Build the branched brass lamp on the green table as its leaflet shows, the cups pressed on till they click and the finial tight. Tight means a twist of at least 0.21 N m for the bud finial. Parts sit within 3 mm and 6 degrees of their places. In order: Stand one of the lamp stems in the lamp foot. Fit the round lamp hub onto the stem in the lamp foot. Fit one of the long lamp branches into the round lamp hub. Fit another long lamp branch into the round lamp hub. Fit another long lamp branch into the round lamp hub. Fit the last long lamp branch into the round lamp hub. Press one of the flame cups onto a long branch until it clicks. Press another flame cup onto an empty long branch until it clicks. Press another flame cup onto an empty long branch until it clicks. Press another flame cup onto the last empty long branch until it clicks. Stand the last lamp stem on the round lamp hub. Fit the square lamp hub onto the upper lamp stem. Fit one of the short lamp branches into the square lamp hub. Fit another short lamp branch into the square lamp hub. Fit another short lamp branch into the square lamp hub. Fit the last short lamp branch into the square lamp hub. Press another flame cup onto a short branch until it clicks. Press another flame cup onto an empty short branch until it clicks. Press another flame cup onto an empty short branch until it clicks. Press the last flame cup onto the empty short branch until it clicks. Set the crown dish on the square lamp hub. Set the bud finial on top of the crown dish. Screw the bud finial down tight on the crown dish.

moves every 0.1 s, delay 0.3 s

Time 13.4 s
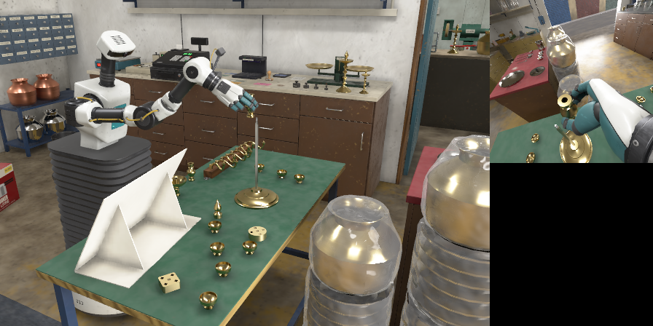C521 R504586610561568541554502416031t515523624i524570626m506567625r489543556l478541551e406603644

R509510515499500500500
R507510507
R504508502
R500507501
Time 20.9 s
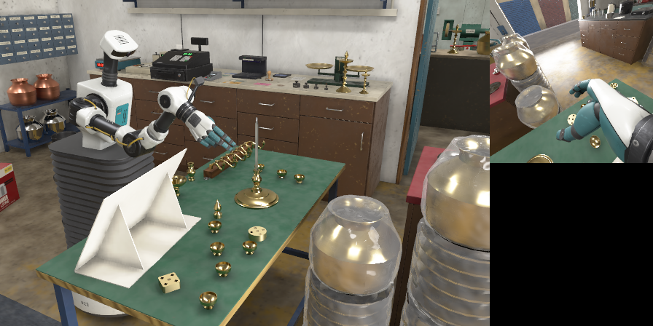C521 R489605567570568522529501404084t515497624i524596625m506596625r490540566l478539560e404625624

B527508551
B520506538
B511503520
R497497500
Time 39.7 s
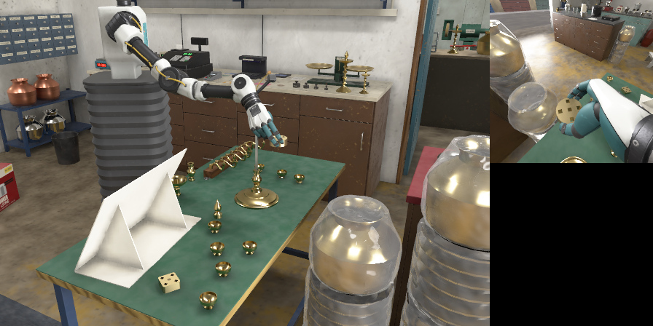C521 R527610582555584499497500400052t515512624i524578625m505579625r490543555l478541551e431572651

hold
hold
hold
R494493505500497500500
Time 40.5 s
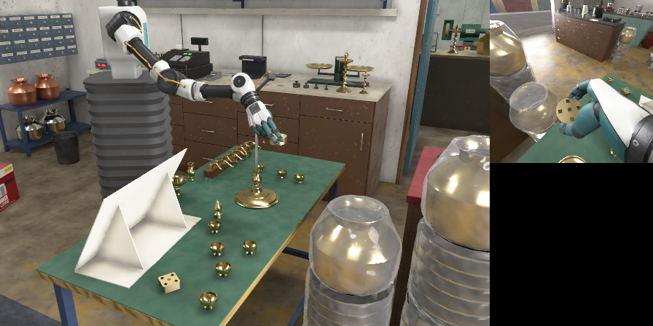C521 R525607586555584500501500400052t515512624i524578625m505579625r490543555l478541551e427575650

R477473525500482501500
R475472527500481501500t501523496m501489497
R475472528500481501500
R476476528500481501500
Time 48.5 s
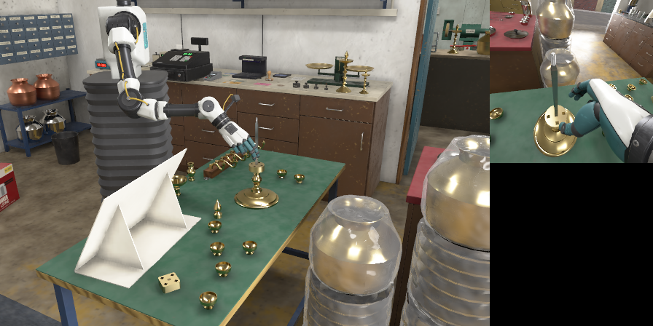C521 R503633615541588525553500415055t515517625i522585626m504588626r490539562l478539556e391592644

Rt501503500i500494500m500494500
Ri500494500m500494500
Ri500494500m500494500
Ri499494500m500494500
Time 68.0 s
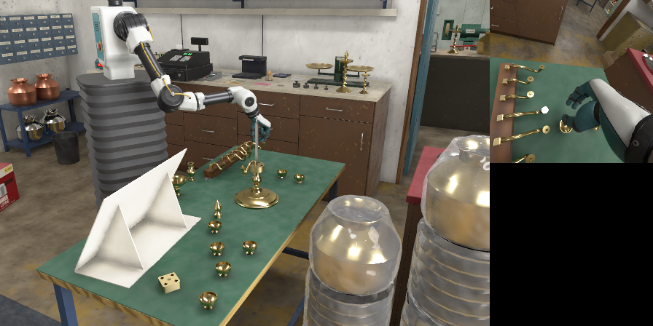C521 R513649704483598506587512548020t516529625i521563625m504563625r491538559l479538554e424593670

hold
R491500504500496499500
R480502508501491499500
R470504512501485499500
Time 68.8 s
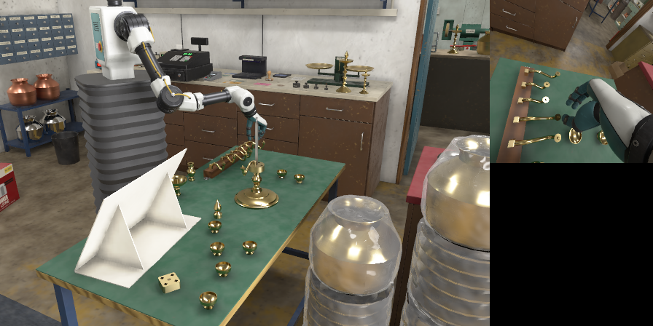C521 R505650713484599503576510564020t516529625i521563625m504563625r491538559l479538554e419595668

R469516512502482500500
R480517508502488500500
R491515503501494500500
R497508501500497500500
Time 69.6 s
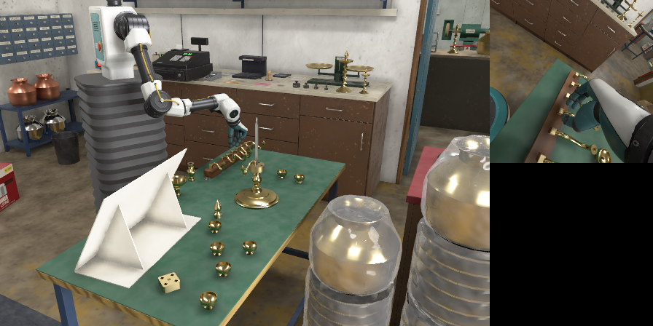C521 R485661721486599501546505589020t516529625i521563625m504563625r491538559l479538554e410599668

R498519502501500502500
R498520502
R498515501500500501500
R498508501
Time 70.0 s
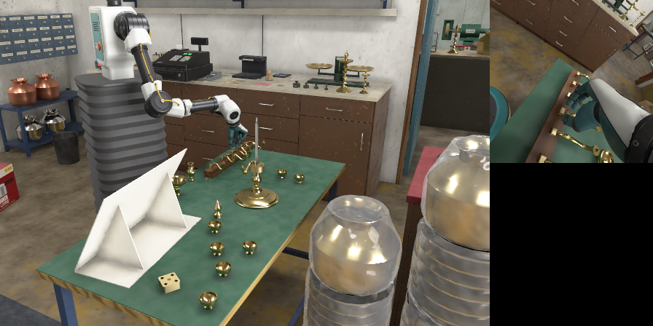C521 R484664721484599502546506589020t516529625i521563625m504563625r491538559l479538554e410599669

R499502501
hold
hold
Rt500509500i500495500
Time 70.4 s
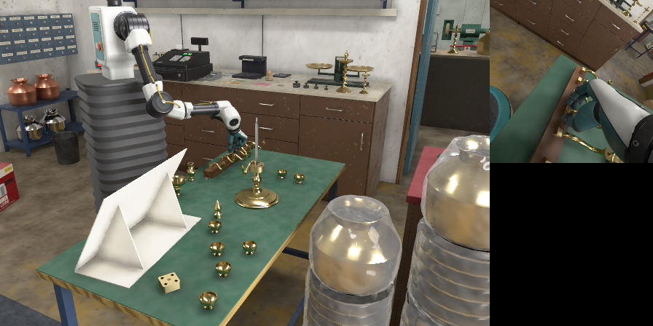C521 R484670721483599502546506589020t516529625i521563625m504563625r491538559l479538554e410601673

Rt500511499i500491497
Rt500509500i500490497
Rt500506499i500490496m501501500
Rt500511498i499490496
Rt500516496m501501501
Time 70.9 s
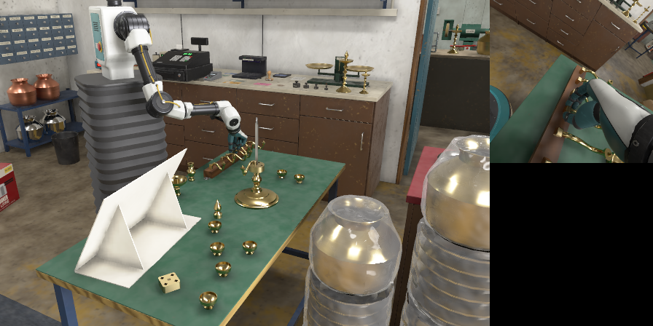C521 R484670721483599502546506589012t516535625i522560625m504563625r491538559l479538554e410601673

Rt500519494m501501501
Rt500520493m500501501
Rt500518494
Rt501517494m499499499
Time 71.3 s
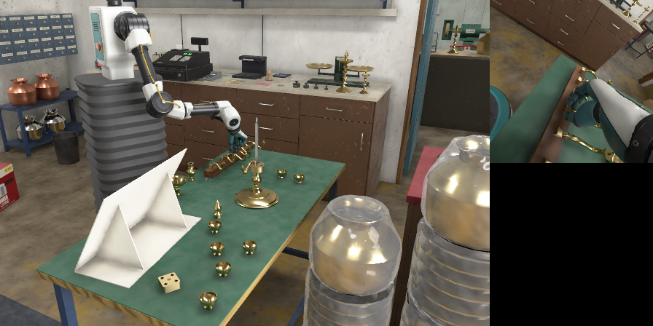C521 R484670721483599502546506589011t516537625i522560625m505564626r491538559l479538554e410601673

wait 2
Rt502502499m500495501
Rt502503498
Rt503503498m500495501
Rt502507497m500494499
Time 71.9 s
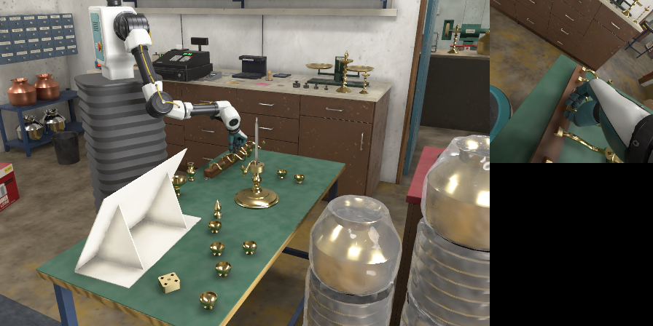C521 R484670721483599502546506589009t515538625i522561625m504563625r491538559l479538554e410601673

Rt502512496
Rt502517495
hold
hold
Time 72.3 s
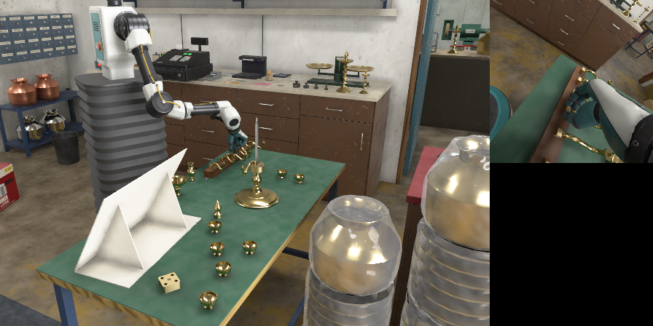C521 R484670722483599502546506589009t516534625i521559624m504557626r491538559l479538554e410601673

Rt499506500m500497499
Rt499508499m500495498
Rt499511498m500494497
Rt500515496m501493497
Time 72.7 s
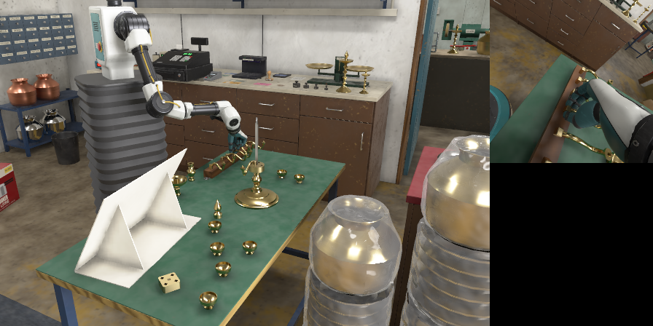C521 R484670721483599502546506589007t516536625i522560624m504556626r491538559l479538554e410601673

R499497500t500517494m501492496
R499491500t499515495
R499484500
R499480501
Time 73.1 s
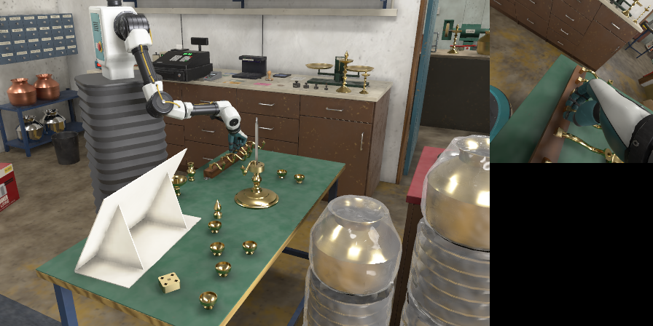C521 R484670721483599502546506589007t516536626i521559624m504555626r491538559l479538554e410601673

R499482501
R499488501
hold
hold
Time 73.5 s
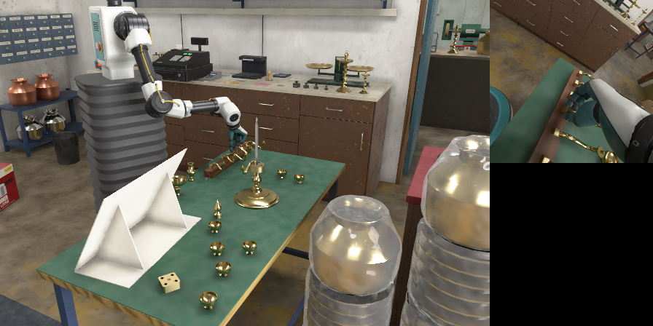C521 R484664721483599502546506589007t515535626i521559624m504555626r491538559l479538554e410599670

hold
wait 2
R501499501
hold
hold
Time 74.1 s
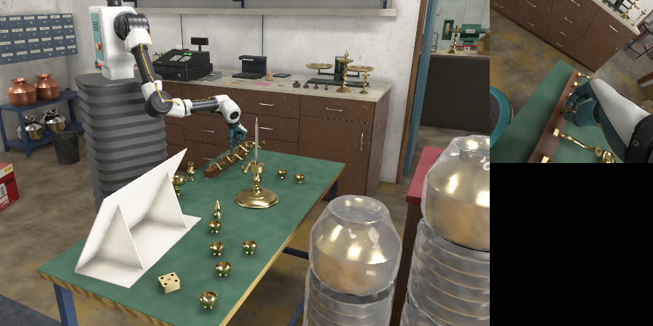C521 R484663721483598502546506589007t515535626i521559624m504555626r491538559l479538554e410599669

hold
R504494498500506499500
R510490495500511499500
R515486492499516500500
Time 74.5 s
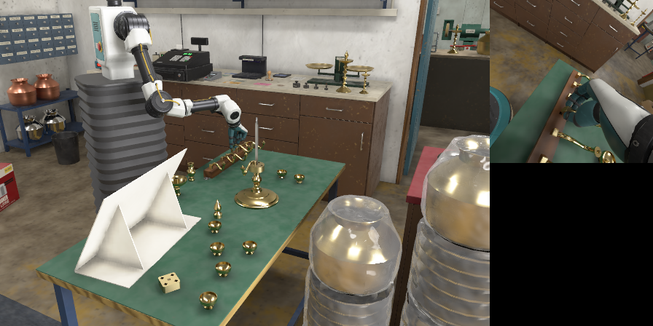C521 R484663721483598502546506589007t515535626i521559624m504555626r491538559l479538554e410599670

R517484491499520500500
R519482489499522500500
R520481488499523500500
R520481487499523500500
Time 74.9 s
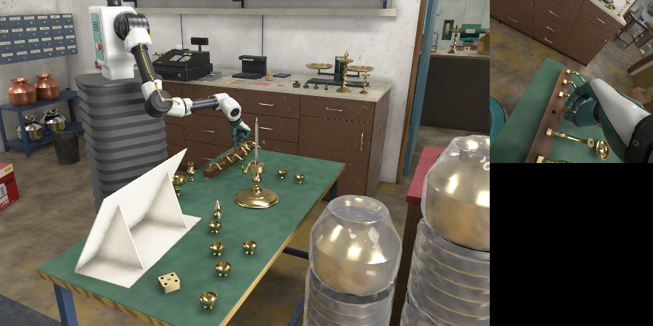C521 R489659719484599505561506579007t515535626i521558624m504555626r491538559l479538554e411598667

R518481487499522500500
R516482485499522500500
R513482484499522500500
R509483481499521500500
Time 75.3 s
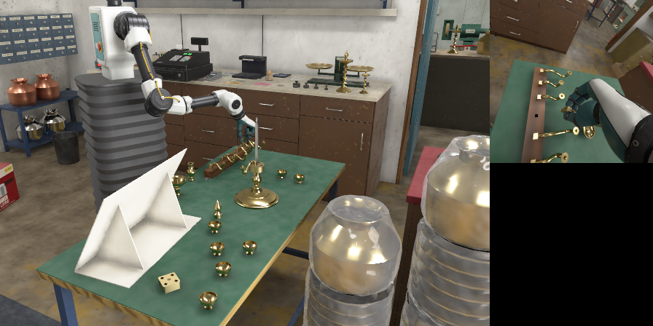C521 R498651713486599509584507554007t515535626i521558624m504555626r491538559l479538554e411596664

R504485479499521500500
R497488478499520500500
R492491478499520500500
R491492477499521500500
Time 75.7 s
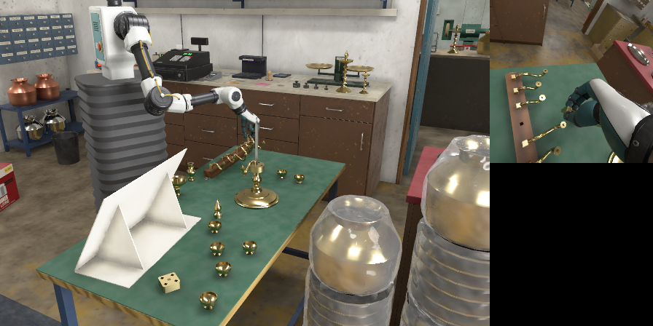C521 R503645705488599512596508525007t515535626i521558624m504555626r491538559l479538554e412593660

R493492475499521500500
R494493474499521501500
R496493474500522501500
R497493472500523501500
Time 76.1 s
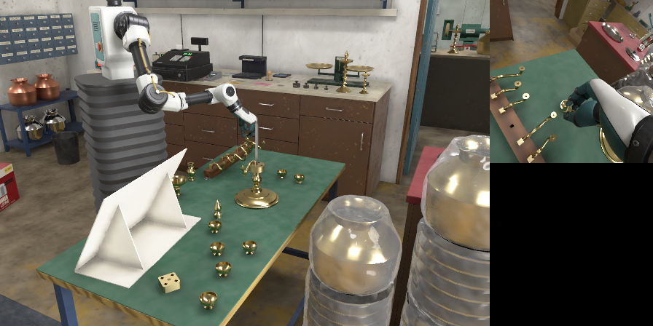C521 R500641695493599514600508495007t515535626i521558624m504555626r491538559l479538554e409589651

R497493471499523501500
R498493471499523501500
R499492471499524501500
R499493471500524501500
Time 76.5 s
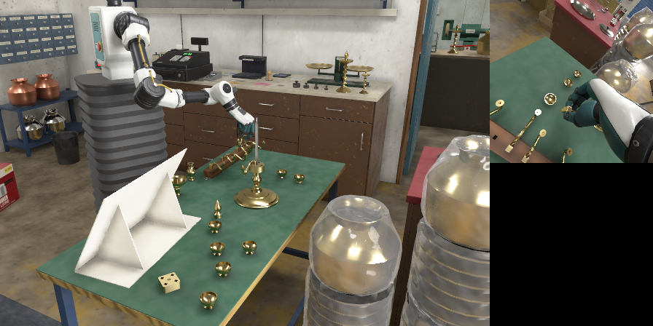C521 R499639683496599516592509463007t514535626i521558624m504555626r491538559l479538554e408582643

R499493471500524501500
R500493470500524501500
R500492470500524501500
R500492470500525501500
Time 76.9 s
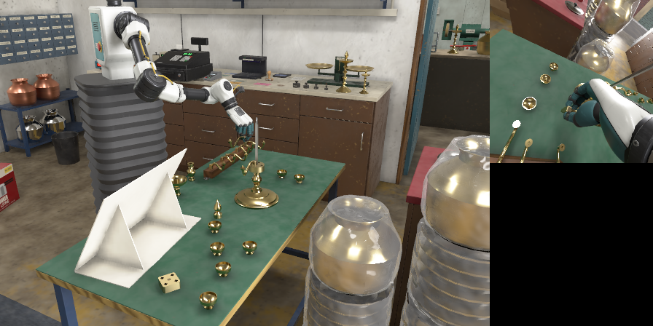C521 R498637670501599517574511433007t514535626i521558624m504555626r491538559l479538554e411573636

R500493470499525502500
R501493471500524502500
R501492471500523501500
R500492469500524501500
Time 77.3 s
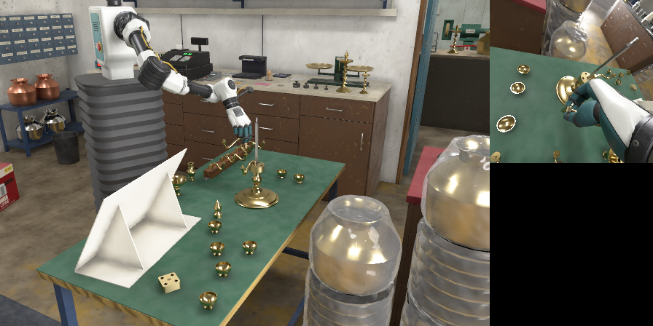C521 R498634657506599516545512412007t514535626i521558624m504555626r491538559l479538554e417561631

R500492469500525501500
R500491469500526501500
R501492468500526501500
R502494468501525501500
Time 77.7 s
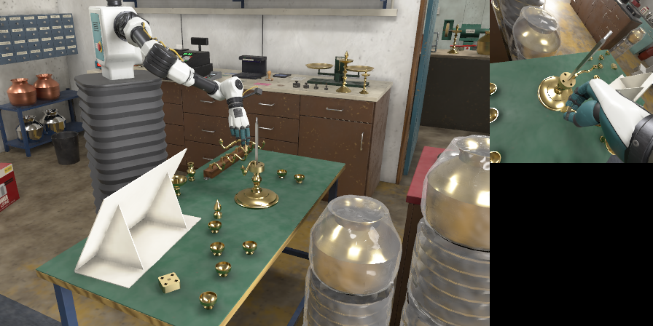C521 R499632642510599513506513401007t514535626i521558624m504555626r491538559l479538554e424548630

R503497471501523500500
R504499476500520500500
R505503482500516501500
R505505490500511500500
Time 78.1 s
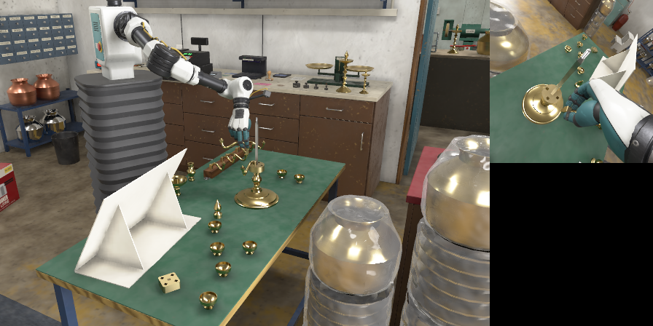C521 R501630628514598510470514406007t514535626i521558624m504555626r491538559l479538554e425552632

R505505496500506500500
R503502499499502500500
R500500501499501500500
hold
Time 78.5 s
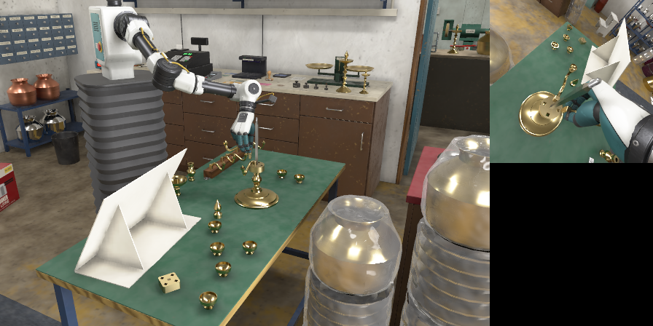C521 R503632623515598509454515412007t514535626i521558624m504555626r491538559l479538554e426563638

hold
hold
hold
R499497501
R498496501
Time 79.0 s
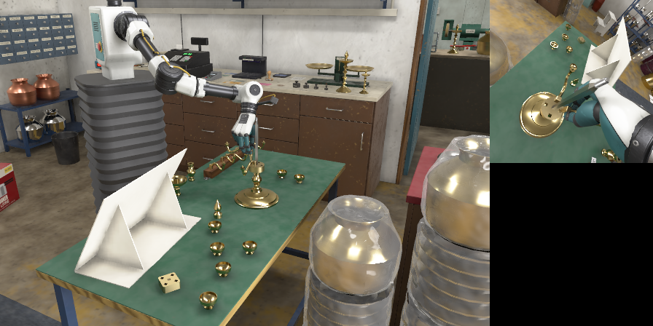C521 R504633622515599508453514413007t514535626i521558624m504555626r491538559l479538554e427567641

hold
hold
R499498501
hold
R500499500501500501500
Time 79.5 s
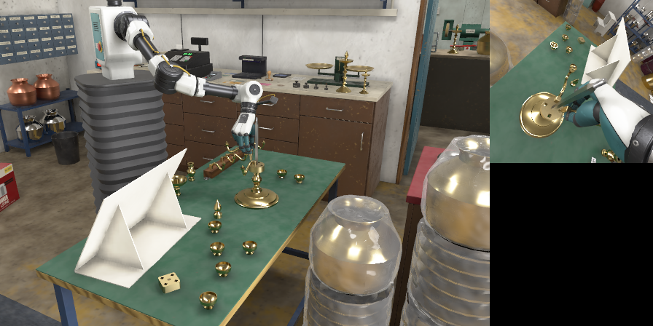C521 R504633622515599508453514413007t514535626i521558624m504555626r491538559l479538554e427566641

R503502500502501501500
R503503500502502501500
R501500501
hold
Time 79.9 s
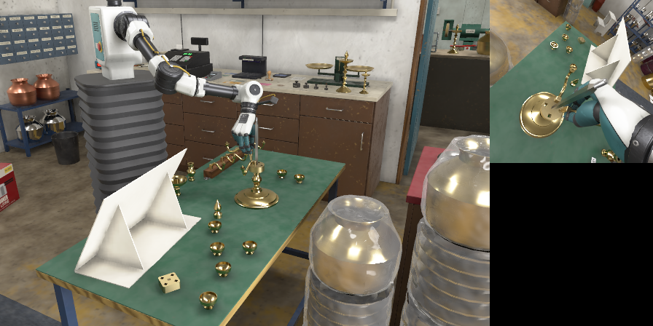C521 R504633622515599508453514413007t514535626i521558624m504555626r491538559l479538554e428567641

hold
hold
hold
R498500501499501500500
